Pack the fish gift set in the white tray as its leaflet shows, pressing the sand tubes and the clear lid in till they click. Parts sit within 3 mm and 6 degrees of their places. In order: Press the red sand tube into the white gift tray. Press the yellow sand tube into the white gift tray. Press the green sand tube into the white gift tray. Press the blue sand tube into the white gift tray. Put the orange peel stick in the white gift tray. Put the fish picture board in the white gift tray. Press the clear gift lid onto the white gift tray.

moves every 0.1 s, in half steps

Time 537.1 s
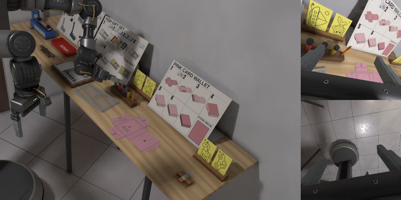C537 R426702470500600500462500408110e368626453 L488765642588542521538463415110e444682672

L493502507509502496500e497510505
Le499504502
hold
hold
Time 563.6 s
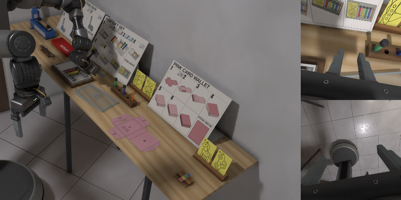C537 R426702470500600500462500408110e368626453 L463787683559568544560500420030e417690707

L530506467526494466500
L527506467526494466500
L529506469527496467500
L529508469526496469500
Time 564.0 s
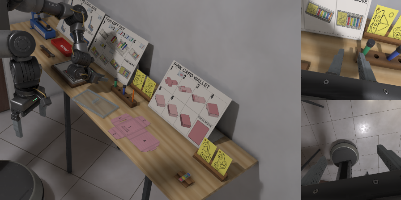C537 R426702470500600500462500408110e368626453 L468788677570545556563500422030e422703695

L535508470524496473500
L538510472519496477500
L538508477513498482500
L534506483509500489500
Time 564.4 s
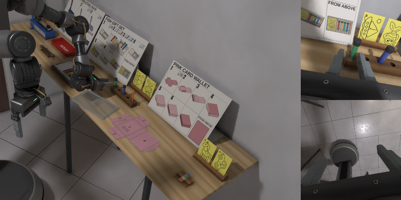C537 R426702469500600500462500408110e368626453 L476790672574528562564500423030e426712681

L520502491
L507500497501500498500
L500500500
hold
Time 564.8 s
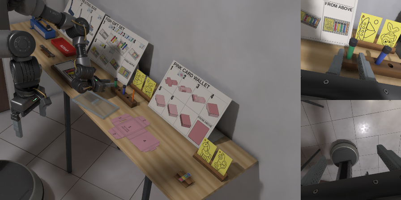C537 R426702470500600500462500408110e368626453 L477790671574526562564500423030e427713678

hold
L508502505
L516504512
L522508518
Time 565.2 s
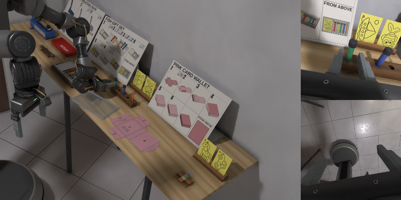C537 R426702470500600500462500408110e368626453 L479791673574526562564500423030e428713678

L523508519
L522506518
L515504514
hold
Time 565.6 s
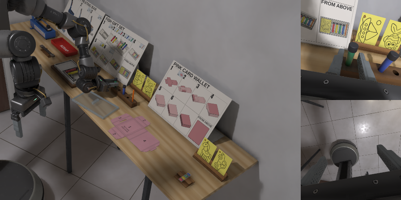C537 R426702470500600500462500408110e368626453 L483792676574526562564500423030e430712676

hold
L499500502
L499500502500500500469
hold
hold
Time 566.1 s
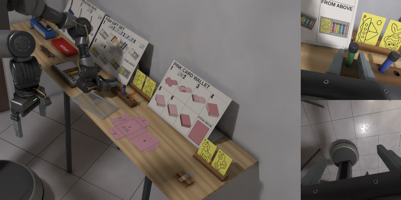C537 R426702470500600500462500408110e368626453 L483792676574526562564500423030e430711676

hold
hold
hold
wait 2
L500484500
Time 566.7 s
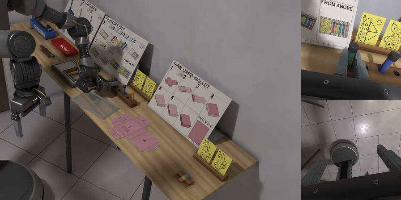C537 R426702470500600500462500408110e368626453 L483792676574526562564500423013e430711676

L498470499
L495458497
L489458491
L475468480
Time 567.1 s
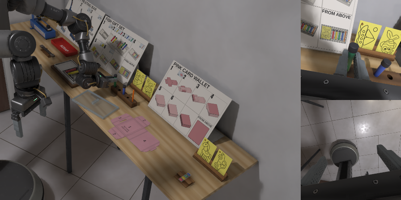C537 R426702470500600500462500408110e368626453 L482785675574526562564500423013e429708681

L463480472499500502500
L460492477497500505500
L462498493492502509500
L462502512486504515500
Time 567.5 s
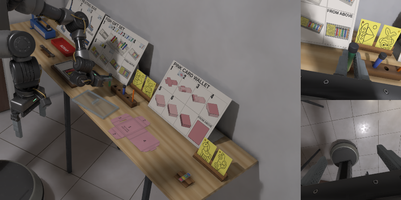C537 R426702469500600500462500408110e368626453 L474783672573532560563500423013e425709686

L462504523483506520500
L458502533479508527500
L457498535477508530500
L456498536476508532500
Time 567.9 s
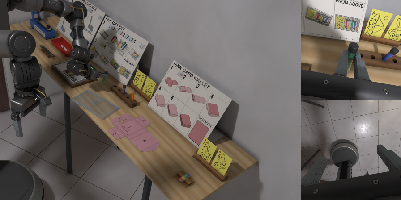C537 R426702470500600500462500408110e368626453 L466783678569552551560500420013e421700698

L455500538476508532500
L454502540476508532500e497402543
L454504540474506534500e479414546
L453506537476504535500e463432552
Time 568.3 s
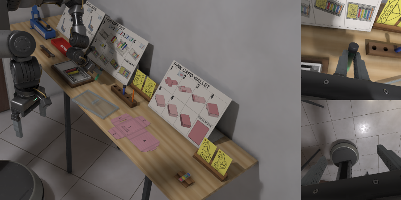C537 R426702469500600500462500408110e368626453 L458784685557573537556499417013e419683707

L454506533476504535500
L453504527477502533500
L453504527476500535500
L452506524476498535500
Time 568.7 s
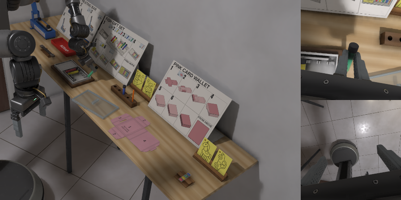C537 R426702470500600500462500408110e368626453 L448785691538589524555499417013e410675716

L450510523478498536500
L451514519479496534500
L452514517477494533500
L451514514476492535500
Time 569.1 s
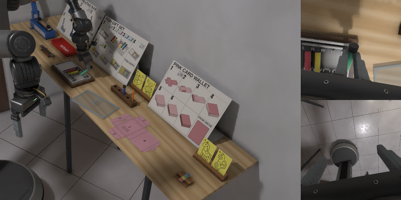C537 R426702470500600500462500408110e368626453 L439788695516598510558499419013e404671720

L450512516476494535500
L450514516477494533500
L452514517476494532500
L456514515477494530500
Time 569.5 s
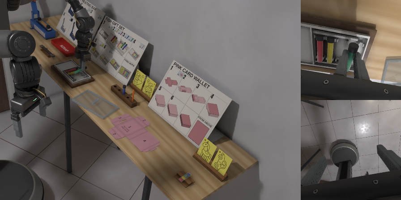C537 R426702470500600500462500408110e368626453 L429790698494600494562499421013e403670721

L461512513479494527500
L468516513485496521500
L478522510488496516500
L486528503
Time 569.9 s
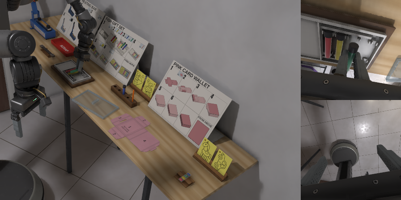C537 R426702470500600500462500408110e368626453 L424794700481597484564500423013e405672720

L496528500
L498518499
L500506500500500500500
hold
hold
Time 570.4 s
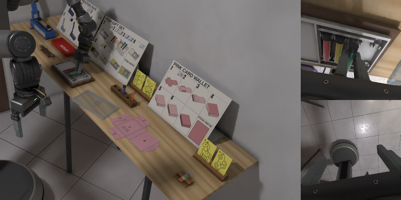C537 R426702470500600500462500408110e368626453 L423797700480597483564500423013e407675718

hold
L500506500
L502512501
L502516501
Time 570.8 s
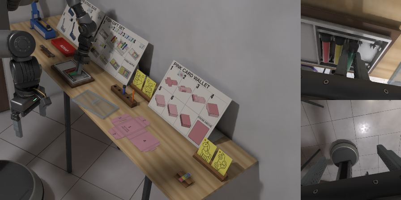C537 R426702470500600500462500408110e368626453 L423799700480597483564500423013e407676718

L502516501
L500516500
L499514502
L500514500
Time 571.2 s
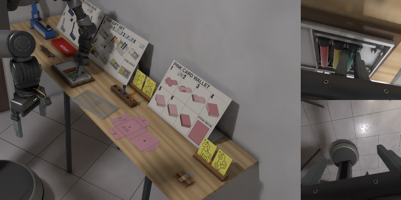C537 R426702470500600500462500408110e368626453 L423802701480597483564500423013e409678716

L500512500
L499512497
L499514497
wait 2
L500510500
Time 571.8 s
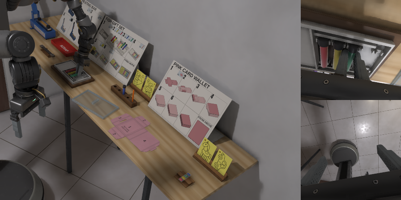C537 R425702469500600500462500408110e368626453 L423802700480597483564500423013e409678716

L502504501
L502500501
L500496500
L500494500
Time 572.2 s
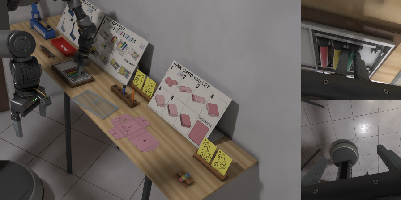C537 R426702470500600500462500408110e368626453 L423802700480597483564500423013e409678716

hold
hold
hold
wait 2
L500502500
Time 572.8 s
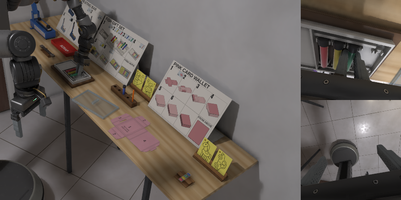C537 R426702470500600500462500408110e368626453 L423801700480597483564500423013e409678716

L500506500500500500515
L500506500502500501505
hold
L500502500500500500500
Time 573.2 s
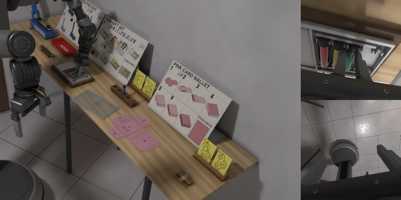C537 R426702470500600500462500408110e368626453 L423802700480597484564500423018e409678716

L500498500
L500484500
L500468500
L501456498
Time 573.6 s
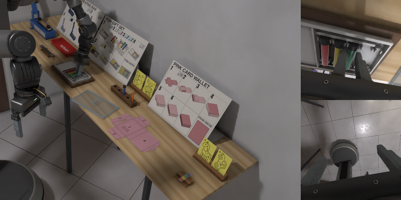C537 R426702470500600500462500408110e368626453 L424799700480597483564500423018e408676717

L505458496502502497512
L514468492505502492500
L525480487510504487500
L540486480514506481500
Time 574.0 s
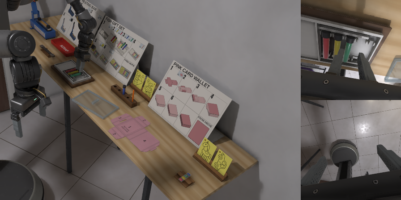C537 R426702470500600500462500408110e368626453 L426793699485598487563499423030e404672720

L551486475517508473500
L556486471520508468500
L561484467521508466500
L561484467519508465500
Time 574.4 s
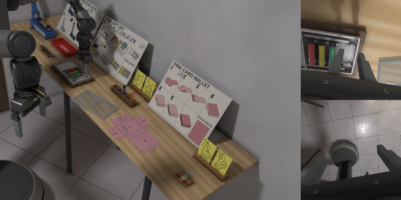C537 R426702470500600500462500408110e368626453 L437790694504600500558497419030e405672720

L563486466520508463500e518506490
L561488467520508463500e526506485
L564488465520508463500
L562488465519506465500
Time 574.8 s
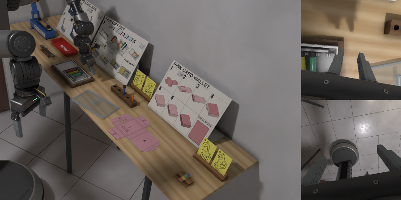C537 R426702470500600500462500408110e368626453 L449787687529595512553495415030e409673717

L561492462519502465500
L559494461520500463500
L560496460520498463500
L559498459522494464500e560544438
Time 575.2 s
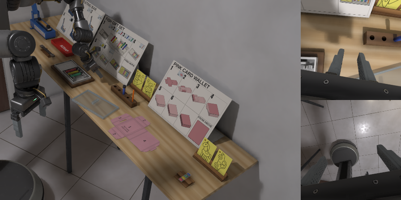C537 R426702470500600500462500408110e368626453 L459786681548585522551494414030e418679710

L556502455524492465500
L556502452526490466500
L554504451526490466500
L551506452526488469500
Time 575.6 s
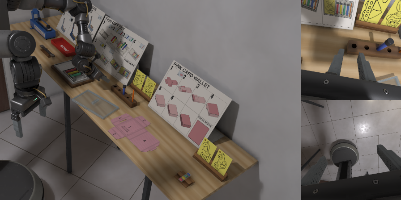C537 R426702469500600500462500408110e368626453 L472786671565565539555495417030e428692694

L548510452528486470500
L545510455528486470500
L545510457527486472500
L549510460526490474500
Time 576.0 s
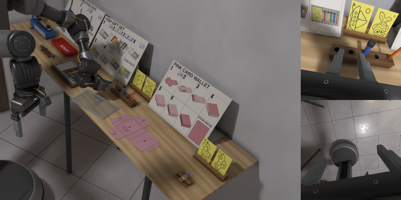C537 R426702470500600500462500408110e368626453 L481788661572542555561498421030e428712678

L549512462523492479500
L547510470517496484500
L535508482511498490500
L520504494
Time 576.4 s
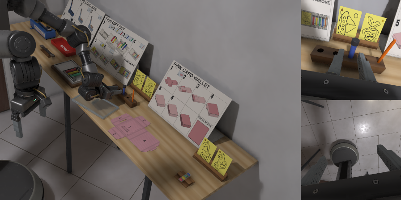C537 R426702469500600500462500408110e368626453 L490790655574527562564500423030e432717661

hold
L502500501
hold
hold
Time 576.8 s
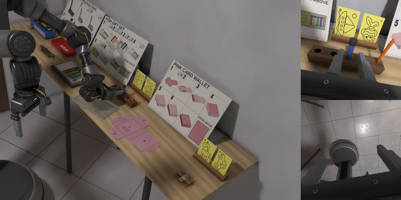C537 R426702470500600500462500408110e368626453 L491791655574526562564500423030e432717660

L506502506
L513504513
L522504521
L526506523
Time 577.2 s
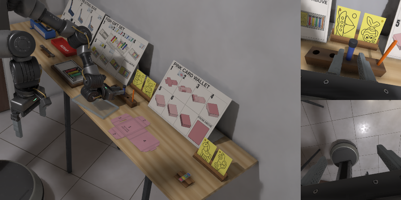C537 R426702470500600500462500408110e368626453 L493791657574526562564500423030e433716659

L525506520
L517506515
hold
L502500501
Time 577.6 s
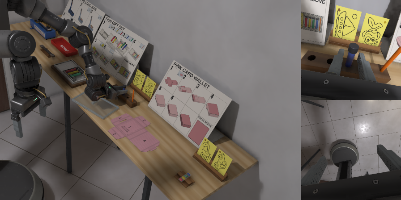C537 R426702470500600500462500408110e368626453 L497792660574526562564500423030e435714657

hold
L500500500500500500469
hold
hold
hold
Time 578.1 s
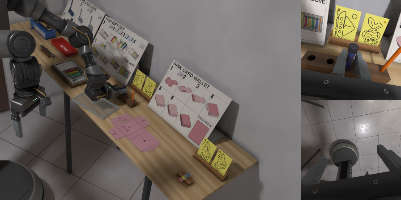C537 R426702470500600500462500408110e368626453 L497792660574526562564500423014e435714657

hold
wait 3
L498486499
L498470499
L496460495
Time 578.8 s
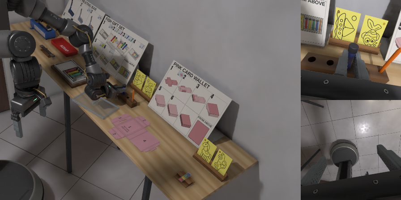C537 R426702470500600500462500408110e368626453 L497791660574526562564500423013e435713659

L491460492
L477470481
L463480472497500501500
L456490480495500504500
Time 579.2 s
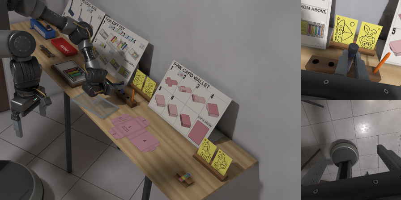C537 R426702470500600500462500408110e368626453 L494784658574527562564500423013e433714665

L455496493492502509500
L456500515486504515500
L455502531481506519500
L453502542476508523500
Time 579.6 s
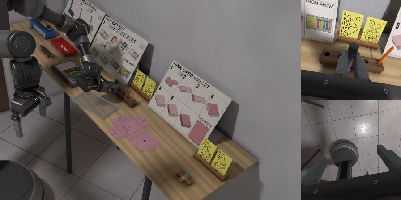C537 R426702470500600500462500408110e368626453 L484783658572539557562499422013e427714677

L451502545474508526500
L449502548472508530500
L448506550472508530500
L446506549474508531500
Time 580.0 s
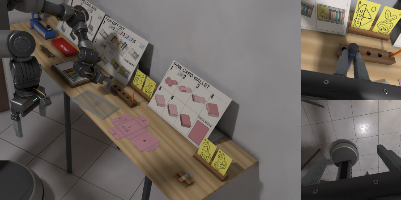C537 R426702470500600500462500408110e368626453 L476784666567558546559496419013e424701693

L443508550473508533500
L444508545473506535500
L444506541474506534500
L444506538474504534500
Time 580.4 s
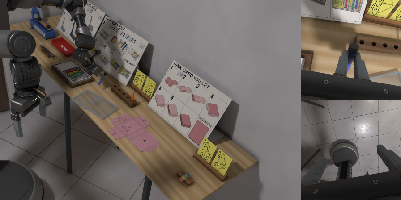C537 R426702470500600500462500408110e368626453 L464785676552580530556495417013e418686707

L444508538476502535500
L443510535476500535500
L444510533477500537500
L442512530477498537500
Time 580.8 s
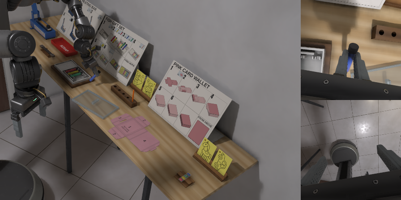C537 R426702470500600500462500408110e368626453 L453787683532593516556494417013e410678715

L443512528480496537500
L443512528481494535500
L444512526478494536500
L444512526478494536500
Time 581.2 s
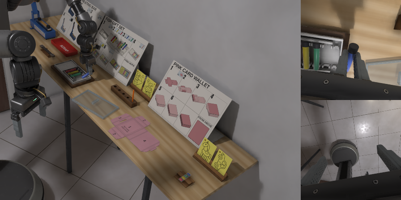C537 R426702470500600500462500408110e368626453 L442790689509600502560497420013e407675718

L446510526479494534500
L449510525480496532500
L453512523480496528500
L462518516485496521500
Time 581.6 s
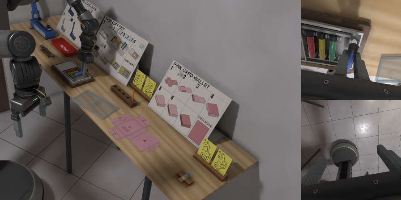C537 R426702470500600500462500408110e368626453 L433791693489599490563499422013e406675719

L472522511491496515500
L484526507495498508500
L493528503
L497520501
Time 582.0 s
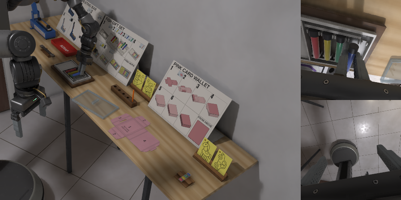C537 R426702470500600500462500408110e368626453 L428797695480597483564500423013e407678717

hold
L500500500500500500500
hold
hold
L501504498
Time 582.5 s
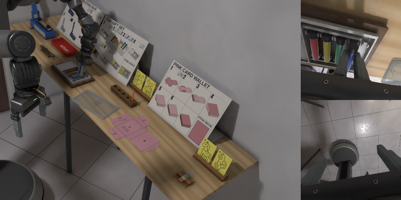C537 R426702470500600500462500408110e368626453 L428798695480597483564500423013e408679717

L501510498
L500516500
L500516500e512508491
L498516499
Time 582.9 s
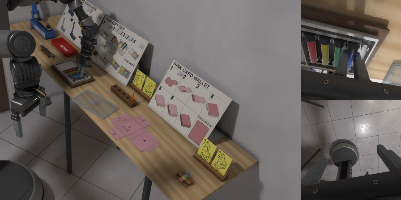C537 R426702470500600500462500408110e368626453 L428801695480597483564500423013e409681716

L501514498
L498512499
L498510499
L498510499
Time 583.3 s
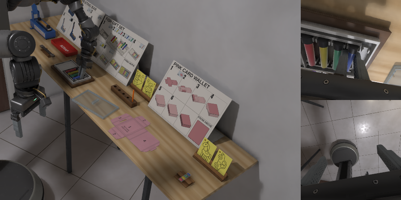C537 R426702469500600500462500408110e368626453 L428802695480597483564500423013e410682715

L498512499
L498514499
L498512499
L500508500
L500504500
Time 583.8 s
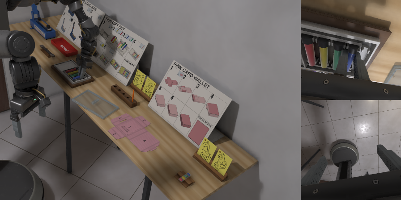C537 R425702469500600500462500408110e368626453 L428802695480597483564500423013e410682715

L500498500
L500492500
hold
hold
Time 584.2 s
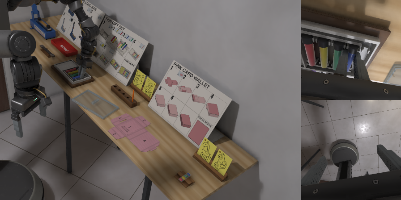C537 R426702470500600500462500408110e368626453 L428802695480597483564500423013e410681715

hold
hold
hold
L500502500
L498506499501500503515
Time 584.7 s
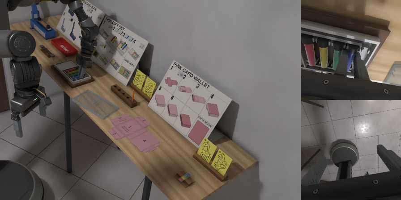C537 R426702470500600500462500408110e368626453 L428802695480597483564500423013e410681715

L498506499502500501505
L500502500500500500500
L500500500
L500498500
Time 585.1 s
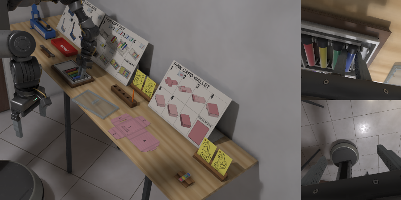C537 R426702470500600500462500408110e368626453 L428802695480596483564500423018e410682715

L500486500
L502470501
L502458501
L504456498501500498505
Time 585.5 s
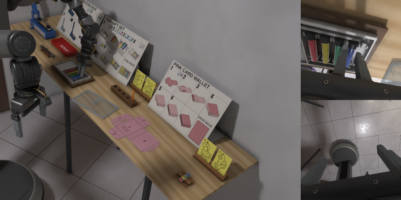C537 R426702470500600500462500408110e368626453 L428798695480597483564500423018e408678717

L511466493506502494500
L523478486509504489500
L539488479512506481500
L552490473516508475500
